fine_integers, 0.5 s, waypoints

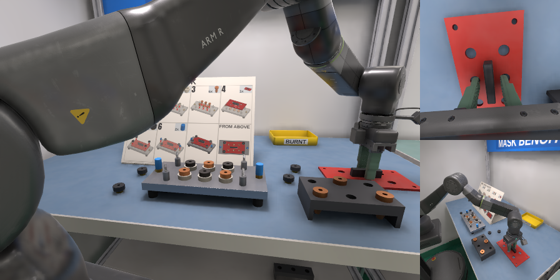R 606 -452 22, 0 0 -100, -99 -11 0, 35. Base. Camera -9 -212 265, 92 28 -28, 28 -96 -2
60616,-45213,2195,-23344,20981,-29,3454,0,0,0

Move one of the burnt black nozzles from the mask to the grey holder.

60343,-44348,8307,-25730,17967,22,3454,-16,17,0
